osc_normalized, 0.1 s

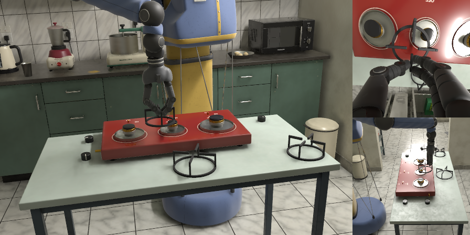R 720 -515 185, -2 5 -100, 21 98 4, 0, tips 0 -12 176, 15 11 178, -15 10 178. Base. Camera 1953 -950 632, -87 35 -34, 39 92 -5

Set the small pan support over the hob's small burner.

[-0.038, 0.085, -0.006, 0.000, 0.000, 0.000, 1.00, 0.000, 0.000, 0.000, 0.000, 0.000, 0.000, 0.000, 0.000, 0.000, 0.000, 0.000, 0.000]
